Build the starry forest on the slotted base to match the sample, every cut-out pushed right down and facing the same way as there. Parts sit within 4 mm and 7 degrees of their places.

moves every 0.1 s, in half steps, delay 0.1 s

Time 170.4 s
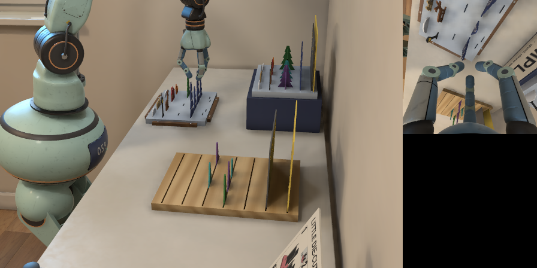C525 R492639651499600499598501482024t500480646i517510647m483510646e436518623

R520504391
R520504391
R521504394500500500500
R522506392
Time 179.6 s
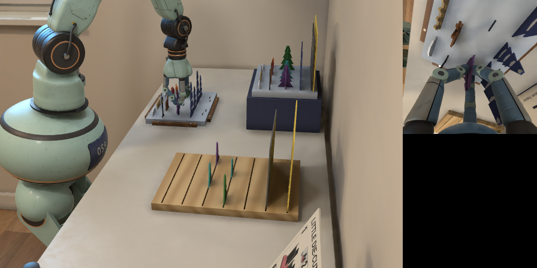C525 R476663658499600499599501483000t500491646i504504646m495504646e445524632

hold
hold
R500506500
R500512500
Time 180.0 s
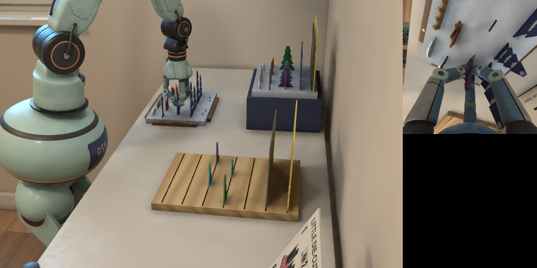C525 R476664658499600499599501483000t500491646i504504646m495504646e445524632

R501512498
R501510498
R500506500
hold
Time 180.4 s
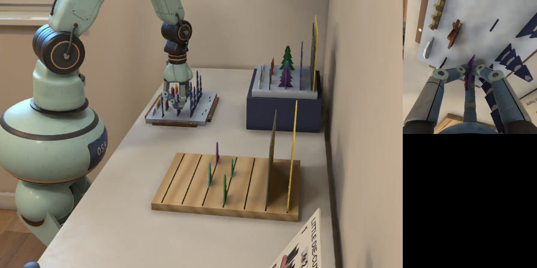C525 R476666658499600499599501483000t500491646i504504646m495504646e447526633

hold
Rt500513493i484490489m516491489
R499500502t500499500i499500500m501500500
R499498502t500498500i502501500m498501500
R500494500t500496500i503502500m497502500
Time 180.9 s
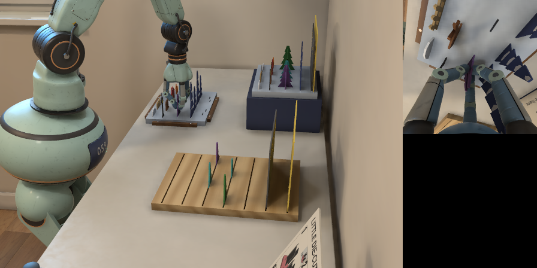C525 R476666658499600499599501483000t500490647i505505646m494505646e447526633

R500480500t500491499i510505499m491505499
R502462501t500489500i510504500m491504500
R500442500t500495500
R500428494
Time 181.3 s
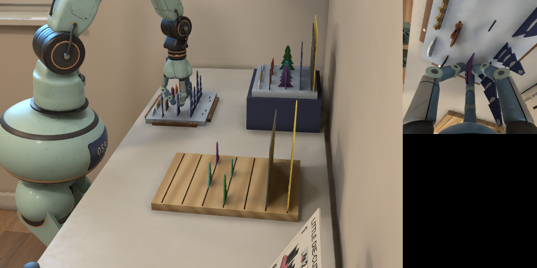C525 R476661658499600499599501483018t500481646i513509646m486509646e444523631

R500430479
R501440459
R505454433i501500500
R506468410
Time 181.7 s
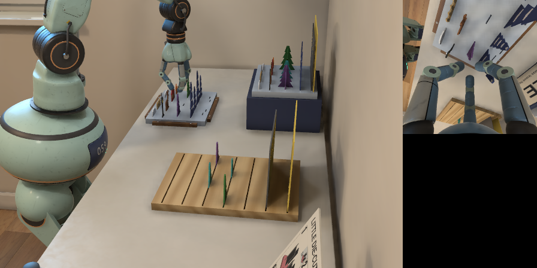C525 R476647654499600500599501484023t500480646i517510647m483510647e433516623

R508484396
R512496391
R516502390498502499500
R516506390
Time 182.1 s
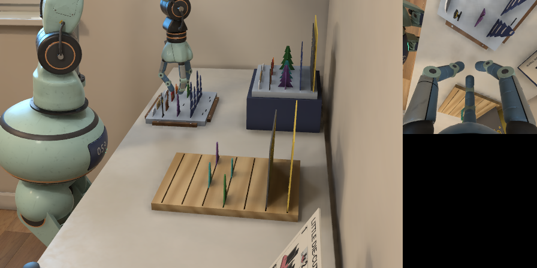C525 R478642632499600500599501484024t500480646i517510647m483510647e426513613

R517508388
R519506389
R522506392
R523508393
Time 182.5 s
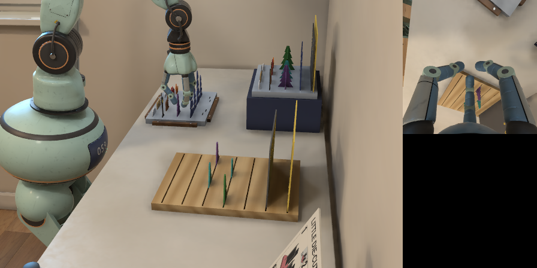C525 R482643608499600501598501483024t500480646i517510647m483510647e427513608

R526510393
R526508396497502500500
R528506394
R530506391
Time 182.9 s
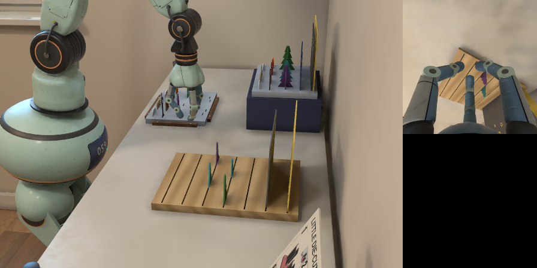C525 R487645585499600501598501482024t500480646i517510647m483510647e433516601

R533508394498500499500
R536510394
R535510401
R534512408
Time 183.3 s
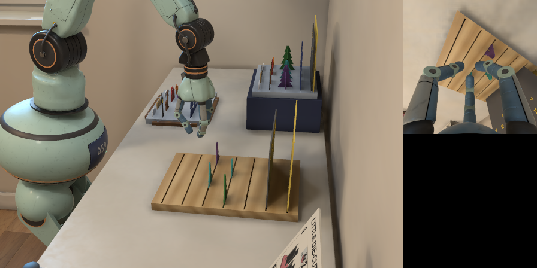C525 R494646562500600501598501482024t500480646i517510647m483510647e441521591

R531520421
R524528439
R516532463
R509528481
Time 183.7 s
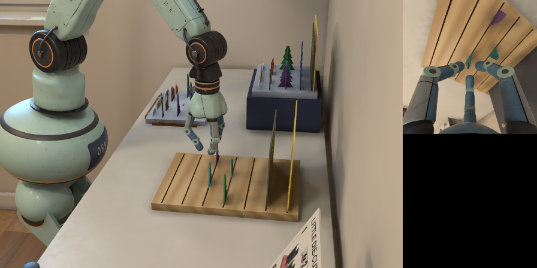C525 R500650545499600501598501482024t500480646i517510647m483510647e448529582

R504516493498502499500
hold
hold
hold
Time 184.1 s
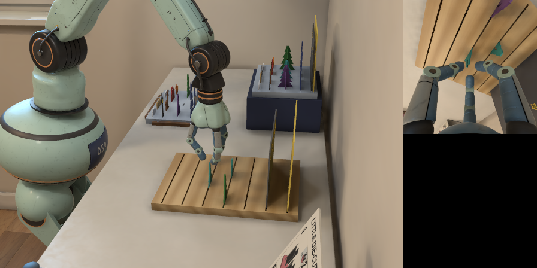C525 R501654543500600500598500481024t500480646i517510647m483510647e450531579

R500514500
R497530500
R497544500
R498550499
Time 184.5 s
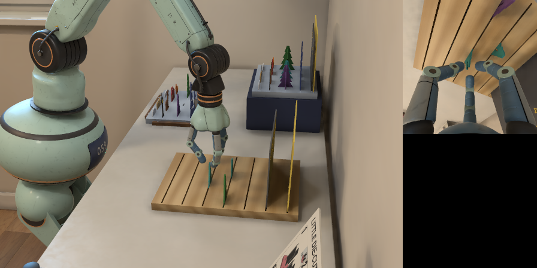C525 R501657543500600500598500481024t500480646i517510647m483510647e451533579

R498542499
R500530500
R500514500
hold
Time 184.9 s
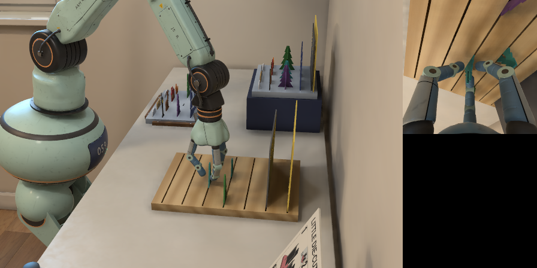C525 R501666542500600500598500481024t500480646i517510647m483510647e455537576

hold
Rt500505500i496498500m504498500
hold
Rt500505500i496498500m504497500
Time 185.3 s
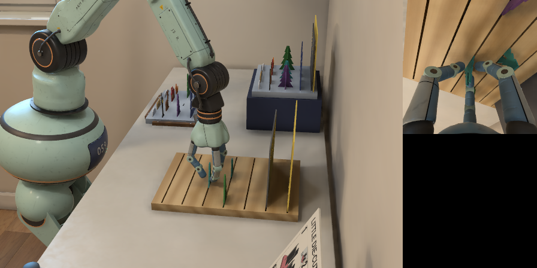C525 R501666542500600500598500481020t500483646i516509647m485509647e455537576

Rt500505500i495498500m505497500
Rt500505500i496498500
Rt500505500i495497500m505497500
Rt500505500i495497500m505497500
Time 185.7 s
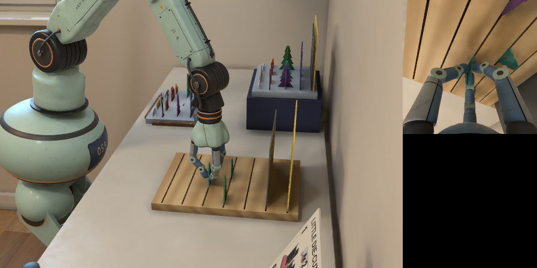C525 R501666542500600500598500481008t500489647i511507647m489506647e455537576

Rt500499500i495497500m501500500
Rt500499499i495496499
R500494500t500507497i494495496m508494496
R500488500t500519491i484489488m520488487
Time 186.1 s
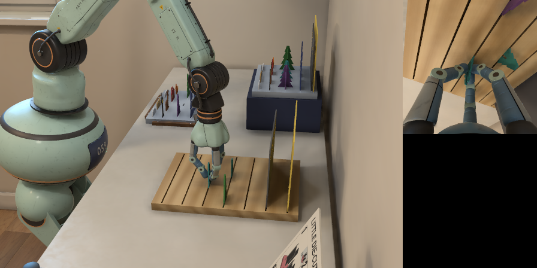C525 R501666542500600500598500481004t500488647i506505647m491506647e455537576

R499482502t500526484i475484477m529483476
R499478502t500526483i473483475m529482474
R500476500i472483474
R500478500
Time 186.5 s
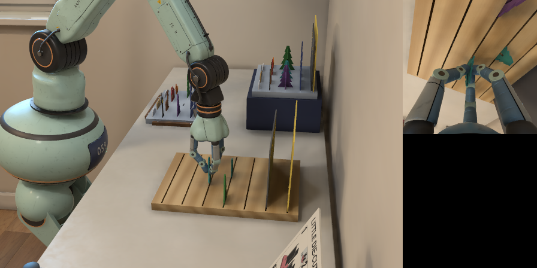C525 R500662543500600500598500481000t500492646i505504646m495505646e454535577

R500486500
hold
hold
hold
R498484506
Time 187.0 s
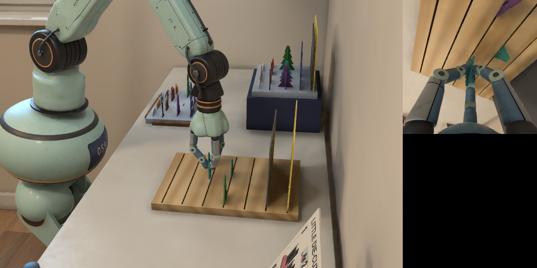C525 R500660543500600500598500481000t500492646i505504646m495505646e452534578

R494468513
R486466535
R479470558
R473476580
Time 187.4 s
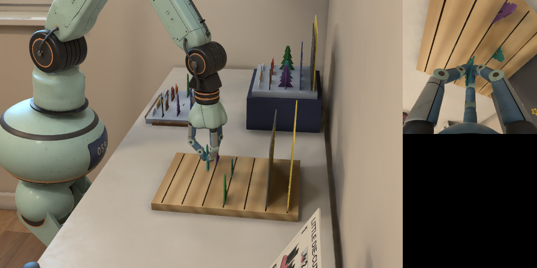C525 R499654546500600500598500481000t500492646i505504646m495505646e449529581

R469482594
R469486600
R470490599
R473492598500500503500
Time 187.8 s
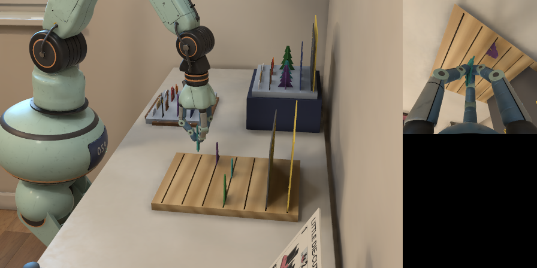C525 R493650566500600499598500481000t500492646i505504646m495504646e442521592

R475492603
R475492603
R475492605
R477492607
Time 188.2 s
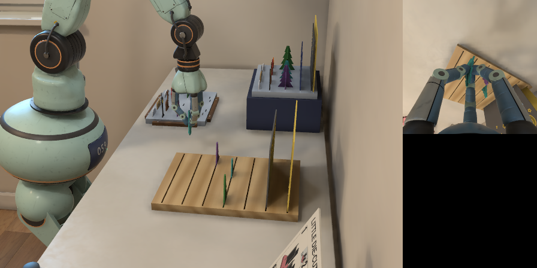C525 R487648588499600499598500481000t500492646i505504646m495504646e435517602

R481490605
R485490603
R486490605
R488490603503500503500
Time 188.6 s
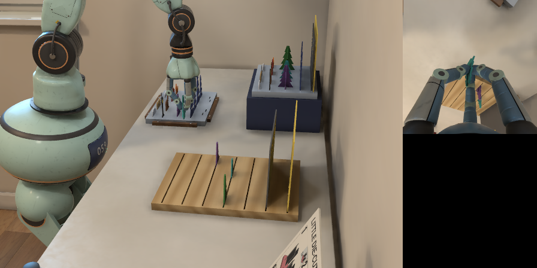C525 R482646611499600498598500481000t500492646i505504646m495504646e430514609

R489488607
R489488607
R488490609502502501500
R492490607
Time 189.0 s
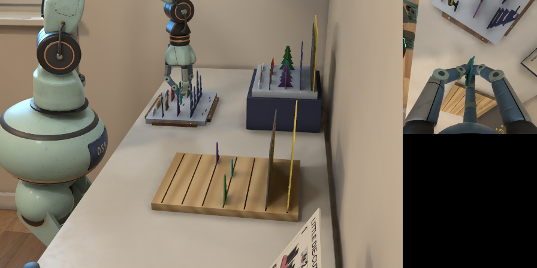C525 R480643634499600498598501481000t500492646i505504646m495504646e429514615

R496490605
R500494603
R502500605
R502514602
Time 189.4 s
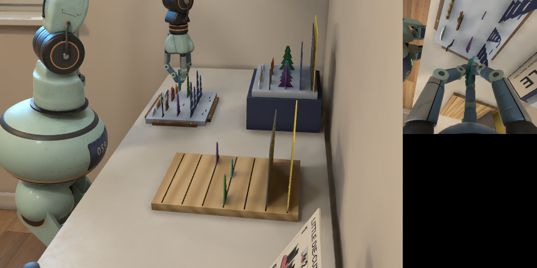C525 R478641657498600498598501480000t500492646i505504646m495504646e431516623

R501528588502500501500
R505546568
R508558546
R507562522
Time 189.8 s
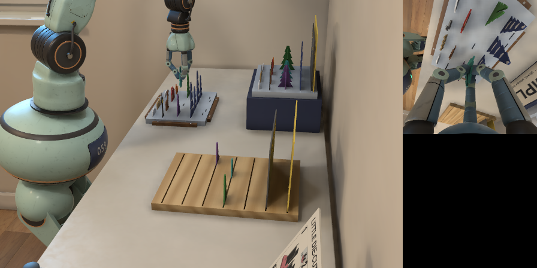C525 R479647676498600498598502480000t500492646i505504646m495504646e439521635

R503562508
R502552501
R500534500
R498516499
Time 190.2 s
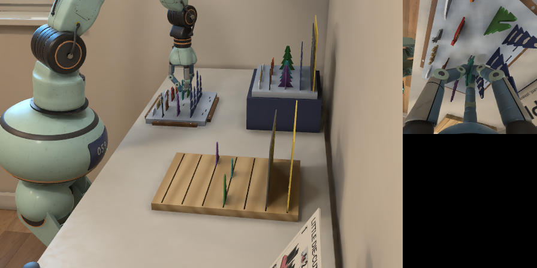C525 R480660679497600499598502480000t500492646i505504646m495504646e446528642

R498506499
hold
hold
R501502498
R503506497
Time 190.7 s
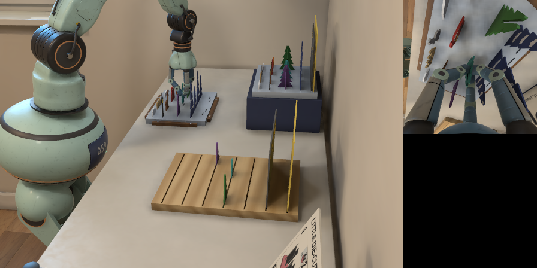C525 R479662679498600499598502480000t500492646i505504646m495504646e447529642

R503506497
R501506498
R501506498
R501506498
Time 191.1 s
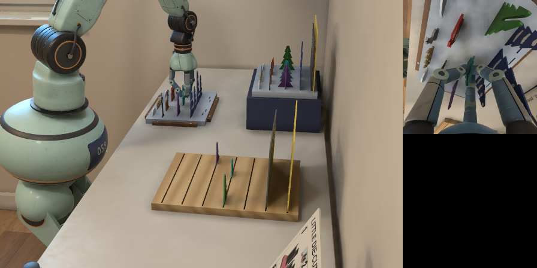C525 R480664679498600499598502480000t500492646i505504646m495504646e447530643

hold
R500502500
hold
hold
R501508498
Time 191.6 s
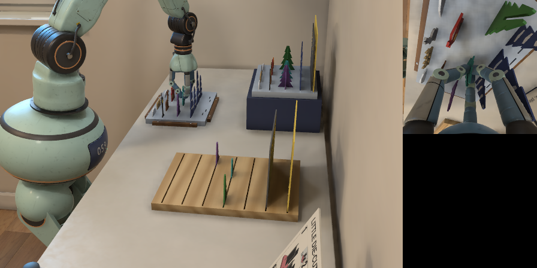C525 R480664679498600499598502480000t500492646i505504646m495504646e448530643

R501514498
R501516498
R501514498
hold
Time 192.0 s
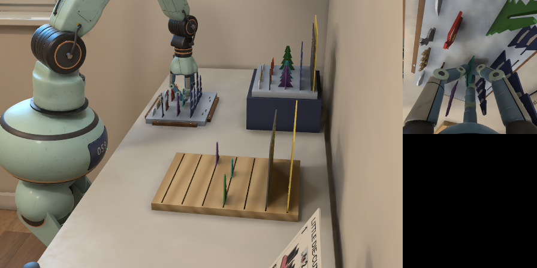C525 R480667678498600499598502480000t500492646i505504646m495504646e449532644

hold
R500504500499500502500t500519488i478487482m522486482
R498502499t500507497i492495495m508495495
R498500499t500499500i501500500m499500500
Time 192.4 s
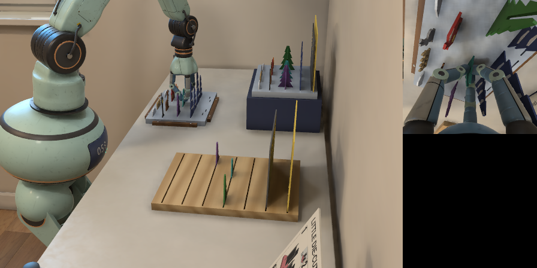C525 R480667679497600499598503480000t500491646i505504646m495505646e449532644

R498496499t500497500i502501500m497501500
R498480499t500496499i504502499m496502499
R500460500t500489499i509505500m491504500
R499436502m491504501
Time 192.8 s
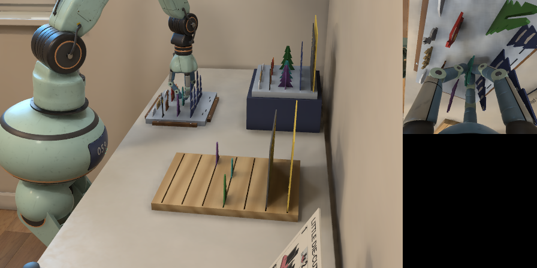C525 R480664678497600499598502480007t500487646i509506646m492507646e448531643

R500420500t500495501i507503501
R501414493m496501500
R502418483500498500500t500501500
R504432461500494500500m499500500
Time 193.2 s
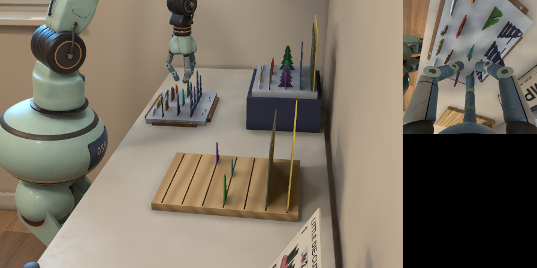C525 R480647677498600499598502480024t500479647i517510647m484510646e440523636

R507446437500490500500
R508464412498484499500
R508480396498478499500
R509494389498474499500
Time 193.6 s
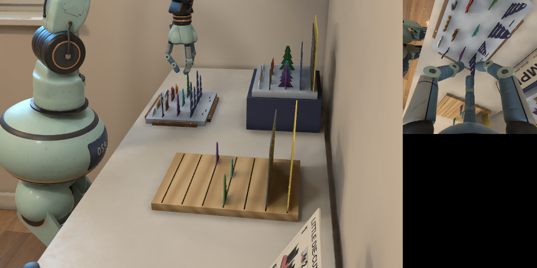C525 R481636662499600499600501490024t500480646i517510647m483510647e432516625

R509504389498472499500
R512506391498468499500
R515506391498466496500
R516506392498466496500
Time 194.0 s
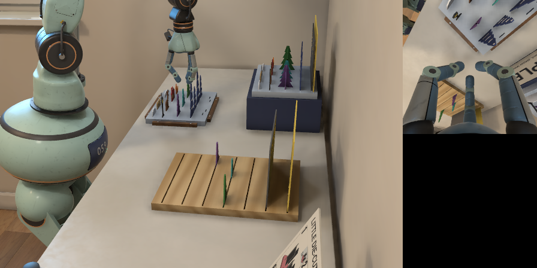C525 R484636638500600500599500513024t500480646i517510647m483510647e427513615

R516506395500464497500
R519506395500462497500
R522506395498462496500
R521508396498462496500
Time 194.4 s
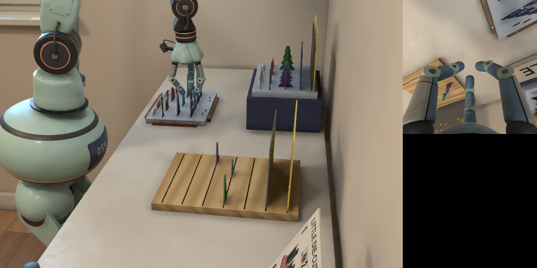C525 R487637615503600501592497540024t500480646i517510647m483510647e425512610

R518510399500464497500
R520508401500464497500
R524508399498462499500
R524508399498462499500
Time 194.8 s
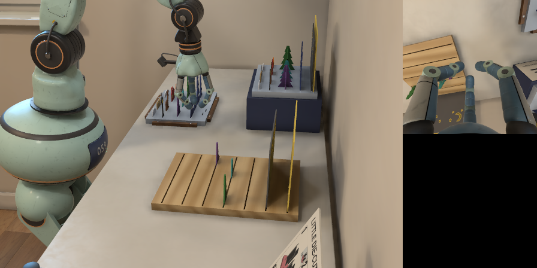C525 R491639593504600504577494563024t500480646i517510647m483510647e429514604

R525510395500462497500
R525512392501464498500
R525510395501464498500
R526510396500466497500
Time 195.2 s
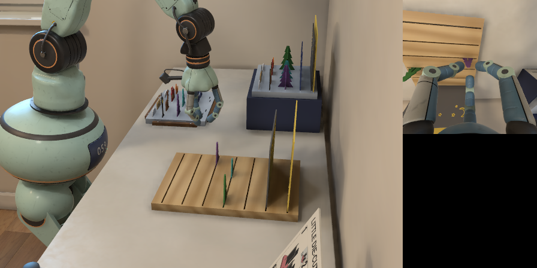C525 R496641570504600507556492582024t500480646i517510647m483510647e437518596

R528510394500468497500
R529510393501470498500
R532508390500472500500
R531506394500474500500
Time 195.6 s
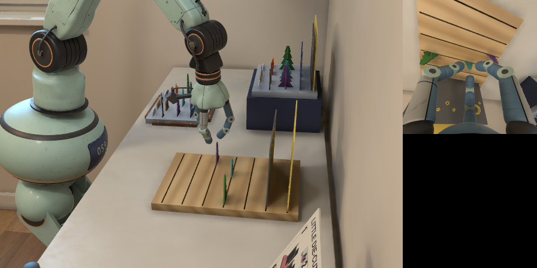C525 R503643546503600509535490593024t500480646i517510647m483510647e445526583

R528508403500478500500
R524520420498484499500
R520530440498490499500
R513532464
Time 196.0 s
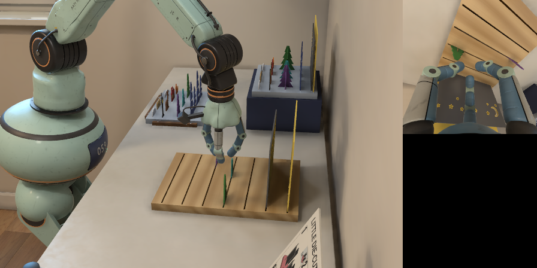C525 R508646527502599510520490597024t500480646i517510647m483510647e451537571

R507528482498498499500
R502516494
hold
hold
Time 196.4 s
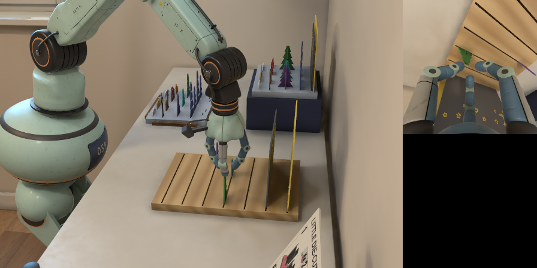C525 R510651523502599510518490598024t500480646i517510647m483510647e454542567

R500512500t500494500i506503500m495503500
R498524499t500485500i513507500m487508500
R498532499i512507500m488507500
R497538500503502500500
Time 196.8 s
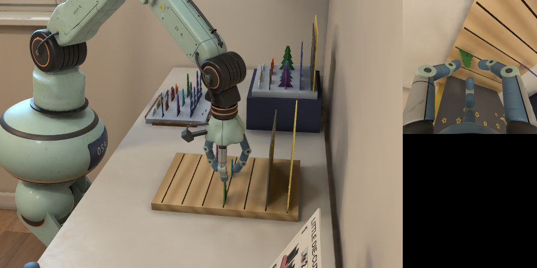C525 R509654523502600510518490598043t500470646i525514647m475514647e455543566

R497544500
R497544500500500500500
R499534502
R499522502
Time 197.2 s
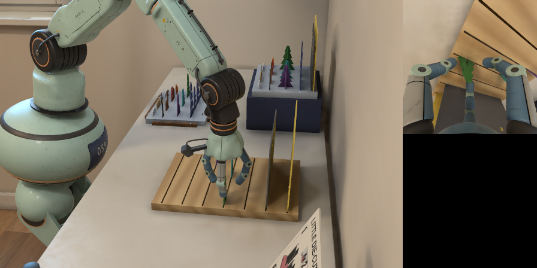C525 R509663523502599511519489598054t500465646i530517647m470517647e457547564

R500510500
hold
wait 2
Ri493496502m506496502
Ri492495501m507495501
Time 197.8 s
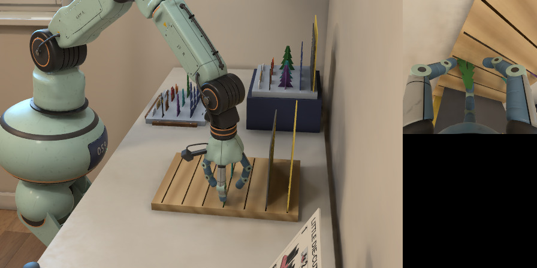C525 R509665523502599511519489598054t500465646i530517647m470517647e458549563

Ri491495500m509495500
Ri489494498m511494498
Ri489494498m511494498
Ri489494498m510494498
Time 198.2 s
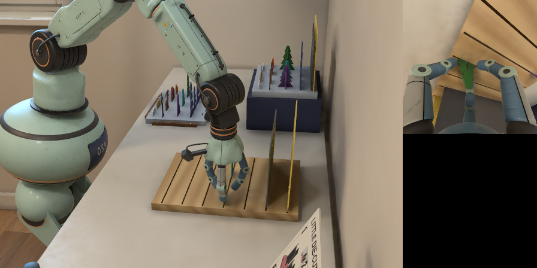C525 R509665523502599510519489598036t500465646i518511647m481511647e458549563

Ri490494497m510494497
Ri489494496m510494496
Ri490494496m510494496
Ri490494495m510495496
